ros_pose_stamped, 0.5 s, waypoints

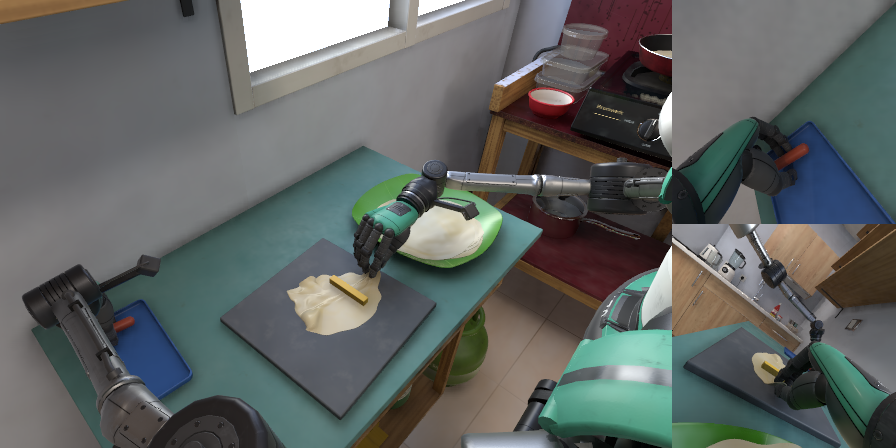R 472 -46 34, 0 61 -79, 0 79 61, 0, tips 15 40 124, 21 53 126, 4 52 125, -13 47 121, -28 49 109. L 716 344 19, 0 0 -100, -98 18 0, 26, tips 15 -26 125, 24 -68 125, 6 -68 126, -10 -40 66, -22 -39 59. Base. Camera 150 411 611, 51 -57 -65, -74 -67 0
right_pose: {position: {x: 0.4716, y: -0.0462, z: 0.0341}, orientation: {x: 0.001, y: 0.946, z: 0.324, w: 0.000}}
right_gripper: {position: 0.0000}
right_thumb: {thumb_x: 0.0148, thumb_y: 0.0403, thumb_z: 0.1242}
right_index: {index_x: 0.0210, index_y: 0.0532, index_z: 0.1264}
right_middle: {middle_x: 0.0040, middle_y: 0.0518, middle_z: 0.1255}
right_ring: {ring_x: -0.0126, ring_y: 0.0469, ring_z: 0.1213}
right_little: {little_x: -0.0278, little_y: 0.0493, little_z: 0.1094}
left_pose: {position: {x: 0.7161, y: 0.3445, z: 0.0189}, orientation: {x: 0.638, y: -0.770, z: 0.000, w: 0.002}}
left_gripper: {position: 0.0263}
left_thumb: {thumb_x: 0.0152, thumb_y: -0.0264, thumb_z: 0.1246}
left_index: {index_x: 0.0238, index_y: -0.0678, index_z: 0.1253}
left_middle: {middle_x: 0.0062, middle_y: -0.0676, middle_z: 0.1256}
left_ring: {ring_x: -0.0099, ring_y: -0.0403, ring_z: 0.0659}
left_little: {little_x: -0.0215, little_y: -0.0391, little_z: 0.0594}
base: {forward: 0.0000, left: 0.0000, turn_left: 0.000}

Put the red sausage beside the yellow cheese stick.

right_pose: {position: {x: 0.4720, y: -0.0463, z: 0.0337}, orientation: {x: 0.001, y: 0.946, z: 0.324, w: 0.000}}
right_thumb: {thumb_x: 0.0158, thumb_y: 0.0483, thumb_z: 0.1221}
right_index: {index_x: 0.0205, index_y: 0.0475, index_z: 0.1240}
right_middle: {middle_x: 0.0042, middle_y: 0.0506, middle_z: 0.1249}
right_ring: {ring_x: -0.0124, ring_y: 0.0472, ring_z: 0.1209}
right_little: {little_x: -0.0278, little_y: 0.0492, little_z: 0.1094}
left_pose: {position: {x: 0.7160, y: 0.3417, z: 0.0169}, orientation: {x: 0.639, y: -0.769, z: 0.003, w: -0.003}}
left_gripper: {position: 0.0245}
left_thumb: {thumb_x: 0.0151, thumb_y: -0.0273, thumb_z: 0.1246}
left_index: {index_x: 0.0238, index_y: -0.0670, index_z: 0.1248}
left_middle: {middle_x: 0.0062, middle_y: -0.0666, middle_z: 0.1256}
left_ring: {ring_x: -0.0099, ring_y: -0.0404, ring_z: 0.0659}
left_little: {little_x: -0.0212, little_y: -0.0387, little_z: 0.0594}
base: {forward: 0.0001, left: 0.0000, turn_left: 0.000}
